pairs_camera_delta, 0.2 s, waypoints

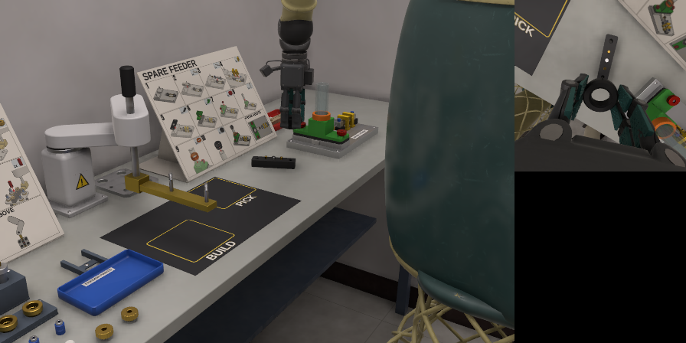R 92 -139 1525, 0 92 38, 23 -37 90, 50. Base. Camera 1449, 0 -92 -38

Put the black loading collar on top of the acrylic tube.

position x=+20 y=-41 z=+22 rotation rx=+0.2 ry=+0.2 rz=-0.3 grip=-10 | base forward=+0 left=+0 turn_left=+0.0
